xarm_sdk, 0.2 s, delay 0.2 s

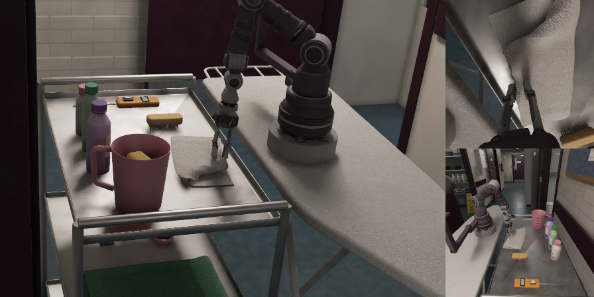R 201 -28 870, 8 -1 -100, 99 -12 8, 15. Camera 759 1489 1677, -31 -84 -44, -95 30 9
arm.set_servo_cartesian([200.6, -28.3, 869.8, 175.7, -0.2, 83.1])
arm.set_gripper_position(136)

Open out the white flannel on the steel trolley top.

arm.set_servo_cartesian([199.9, -28.8, 869.4, 175.7, -0.2, 83.1])
arm.set_gripper_position(0)
